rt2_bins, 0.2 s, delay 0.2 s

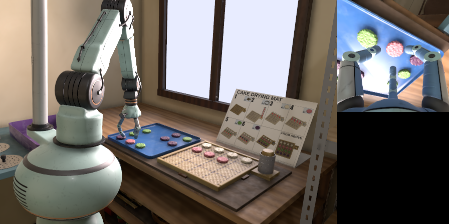R 363 238 864, 0 0 -100, 8 100 0, 60, tips 0 -38 147, 33 19 147, -33 19 146. Base. Camera -440 -858 1349, 67 70 -26, 73 -69 2

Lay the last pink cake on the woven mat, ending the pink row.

0 128 128 128 128 128 128 147 128 128 128 128 128 128 128 128 128 128 128 128
